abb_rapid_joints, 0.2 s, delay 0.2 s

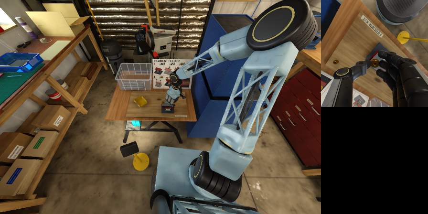R joints 19 38 45 119 -43 40 -80, 595 159 131, 0 0 -100, -69 72 0, 20, tips 0 -21 176, 30 18 177, 0 22 178, -30 17 177. Torso joints 481. Camera 12 211 871, 57 6 -82, 11 -99 0
MoveAbsJ [19.3,38.5,44.7,119.4,-43.2,39.8,-79.6], vmax, fine, tool0;
g_MoveTo 19.9;
Set_thumb [0.0,-21.3,176.0];
Set_index [30.3,17.7,177.0];
Set_middle [0.0,21.9,178.2];
Set_ring [-30.3,16.6,177.2];
Set_torso [480.7];

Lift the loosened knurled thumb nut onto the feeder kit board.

MoveAbsJ [26.1,43.1,54.3,119.4,-51.7,45.2,-117.4], vmax, fine, tool0;
g_MoveTo 4.9;
Set_thumb [0.0,-16.7,174.6];
Set_index [30.3,18.9,177.0];
Set_middle [0.0,16.9,177.2];
Set_ring [-30.3,17.6,177.5];
